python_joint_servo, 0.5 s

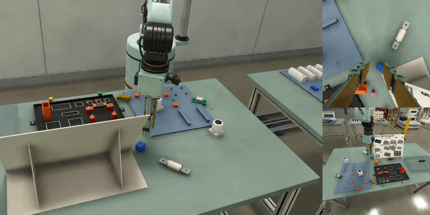R joints 23 41 87 -1 53 -79, 818 -336 901, -1 0 -100, 84 -55 -1, 44. Torso joints 5. Base. Camera 1671 -719 1617, -74 37 -56, 38 92 10
arm.servo_j([0.399, 0.719, 1.512, -0.011, 0.923, -1.386])
arm.gripper.move(0.044)
torso.move(0.005)
base.move(0.000, 0.000, 0.000)

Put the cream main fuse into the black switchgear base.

arm.servo_j([0.307, 0.847, 1.251, 0.002, 1.039, -1.049])
